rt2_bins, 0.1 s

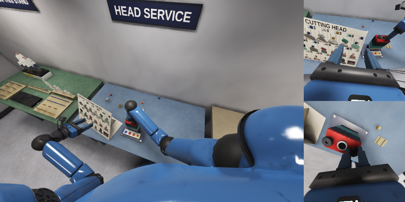R 476 25 994, 0 0 -100, 6 -100 0, 24. L 491 341 1101, 61 -55 -57, -67 -74 0, 64. Base. Camera 102 -17 1745, 58 -14 -80, -24 -97 0

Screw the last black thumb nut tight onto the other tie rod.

0 128 128 128 128 128 129 255 128 128 128 128 128 128 82 128 128 128
